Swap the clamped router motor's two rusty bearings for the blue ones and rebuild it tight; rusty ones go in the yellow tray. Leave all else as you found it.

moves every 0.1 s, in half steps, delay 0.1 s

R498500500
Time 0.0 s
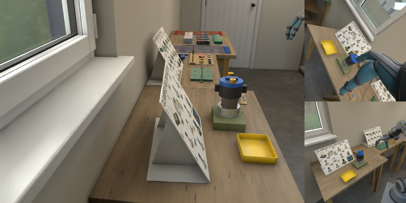C524 R637556519500600500402500478081t513490603i518589604m503590605e720540486

R498494500
R498480500e500482500
R498462500e500464500
R496452501e500450500
R496454501e502448500
R498466500e502462500
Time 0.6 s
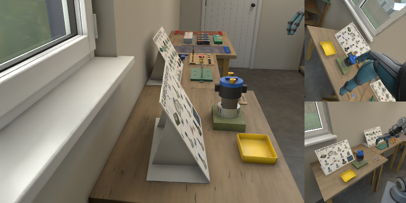C524 R637551519500600500402500478081t513490603i518589604m503590605e720535486

hold
hold
hold
hold
B505500492
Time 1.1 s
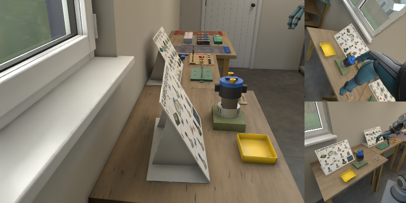C524 R637547519500600500402500478081t513490603i518589604m503590605e721530486

B513500478
B523500462
B531500448
B537500437
B540499432
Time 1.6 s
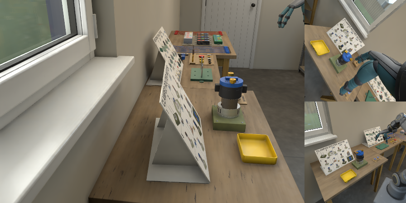C524 R630547527500600500400500490081t513490603i518589604m503590605e710530484

B541499431
B538499435
B533499443
B526500455
B517500471
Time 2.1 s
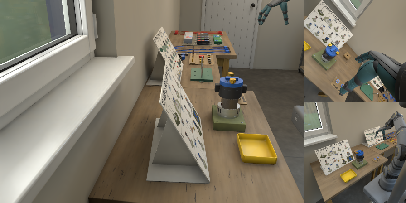C524 R618547544500600500401500514081t513490603i518589604m503590605e686530483

B507500488
hold
hold
hold
hold
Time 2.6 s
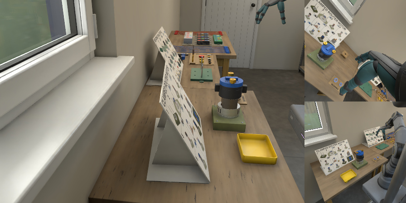C524 R617547547500600500402500517081t513490603i518589604m503590605e681530484

R497500502
hold
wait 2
R494506499498504497500
R490514493492508493500
R483524487487516485500e501498512
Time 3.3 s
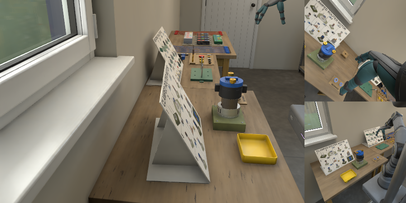C524 R617547547501600500402501518081t513490603i518589604m503590605e681530484

R476532480483524480500e503496518
R469540478480532475500e502494523
R463548473482540471500e498494524
R458552466485548469500e494492526
R455554461490554470500e492494526
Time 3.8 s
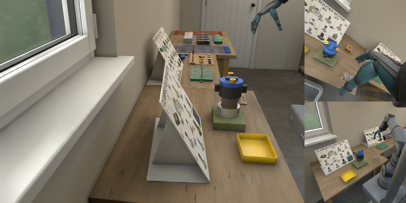C524 R612555541516598485410520538081t513490603i518589604m503590605e681529488

R453554460499558471500e490494527
R451552459507560475500e487494527
R447548457515560484500e484494526
R444542457521558492500e485494523
R444538457527554500500e483494520
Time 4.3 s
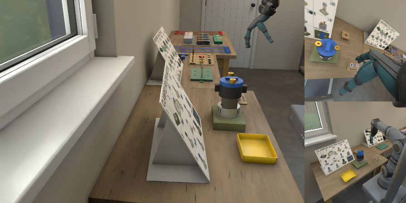C524 R602566532525594478439533572081t513490603i518589604m503590605e678528493

R445530456529550509500e483496517
R447524457529542516500e482498513
R449516458528536522500e484498512
R456510460524528522500e486498508
R462506465519520523500e489498505
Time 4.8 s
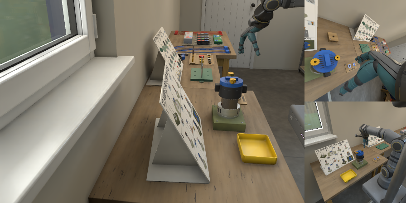C524 R590572523512599492465512593081t513490603i518589604m503590605e674527497

R470504472514514519500
R479502481508510514500
hold
R496500498
hold
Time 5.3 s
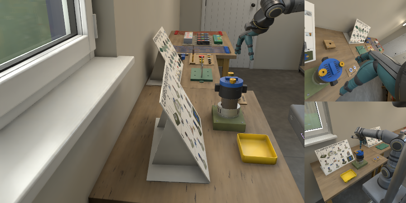C524 R584573518500600500474500596081t513490603i518589604m503590605e672527498

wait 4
R498500504
hold
hold
hold
R498500501500506500500t500501500i500499500m500499500
R497500500500514500500t500506501i500494501m500493500
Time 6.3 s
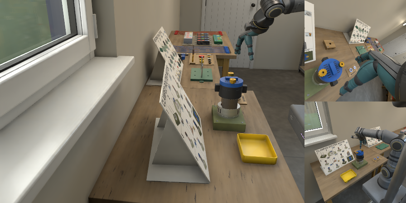C524 R584573518500600500473500596081t513490603i518589604m503590605e672527498

R496502498500524500500t500512501i500489501m500488500
R493504498500532500500t500515501i500486501m500488500
R489506495500540500500t500512500i500488500m500488500
R486510491500544500500t500511500i500489500m500488500
R482516489502546499500t500511500i500490500m500488500
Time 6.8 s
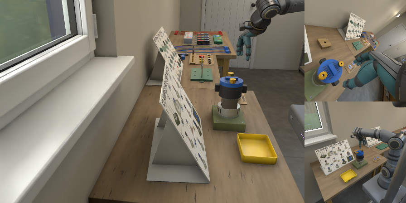C524 R583574518500600500491500600057t513505605i518573606m503575605e667527500

R478518487502548499500t500505500i500496500m500495500
R477522485500548500500t500504500i500495500m500495500
R475526483500548500500t500499500i500499500m500499500
R475530483500548500500t501510498i500492498m500496499
R475532483500550500500t500501500i500499500m500499500
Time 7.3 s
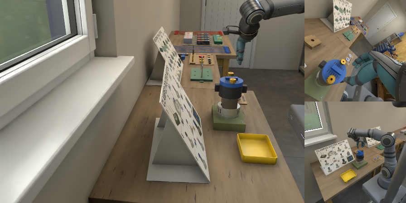C524 R579578514500600500527500596038t513514605i518564606m504564605e652529503

R477534485500550500500t500507499i500495499m500497499
R481536487500548500500t499498500i500502500m500500501
R483536490500546500500t500498500i500502500
R487534492500542500500
R492532496500536500500
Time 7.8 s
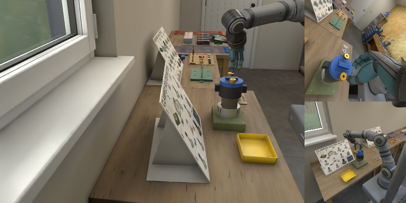C524 R574585511500600500560500580032t513517604i518561605m504562606e637535505

R496528498500530500500m500500499
R497526500498520501500
R498524501498512501500
R500522503
R501522502
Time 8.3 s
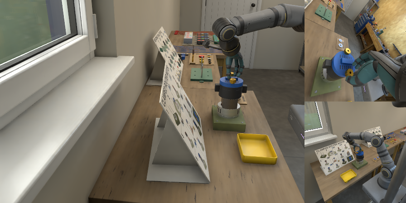C524 R573592510500600500575500566034t513516604i518562605m504562605e632539506

R500518500
R500514500
hold
R501504502
hold
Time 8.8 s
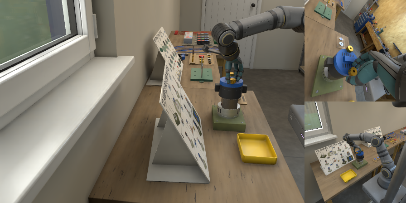C524 R573595510500600500575500566034t513516604i518562605m504563605e631539506

R500500503
hold
hold
hold
Rt500504500i500496500m500496500
hold
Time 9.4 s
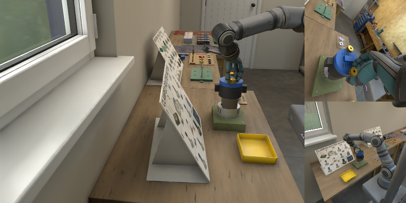C524 R573596510500600500575500566033t513516604i518562605m504562605e631539506

Rt500504500i500496500m500496500
Rt500503500i500496500m500496500
Rt500503500i500496500m500496500
Rt500503500i500496500m500496500
Rt500501500i500496500m500496500
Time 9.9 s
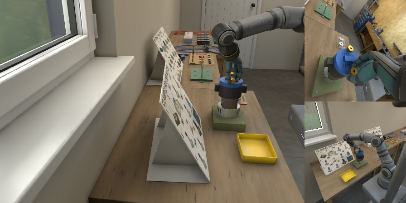C524 R573596510500600500575500566022t513521604i518555605m504556605e631539506

Rt500498500i500496500m500501500
Rt500504499i500499499m500499499
Rt501513497i500495498m500497499
Rt501515496i500492497m500495498
Rt500511497i500493498m500496499
R501498502500474500500t500512497i499492498m500495499
R500498500500430500500
R499498498500388500500
